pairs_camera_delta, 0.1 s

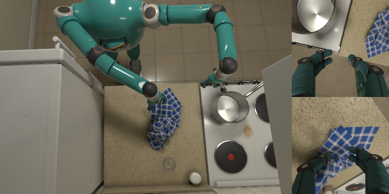R 70 45 1084, 22 33 92, 75 -66 6, 40, tips 0 -29 145, 12 28 147, -12 28 147. L 346 -65 1012, -1 29 96, -97 22 -8, 40, tips 0 29 145, 12 -28 146, -12 -28 146. Camera 1152, -1 -19 -98

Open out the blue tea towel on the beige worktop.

R: position x=+0 y=+5 z=+3 rotation rx=-0.9 ry=+0.4 rz=-0.8 grip=+1 thumb thumb_x=+0 thumb_y=+0 thumb_z=+0 index index_x=+0 index_y=+0 index_z=-1 middle middle_x=+0 middle_y=+0 middle_z=-1 | L: position x=-24 y=+2 z=+7 rotation rx=+2.3 ry=+2.1 rz=+8.4 grip=+1 thumb thumb_x=+0 thumb_y=+1 thumb_z=+0 index index_x=+0 index_y=+0 index_z=+0 middle middle_x=+0 middle_y=+0 middle_z=+0
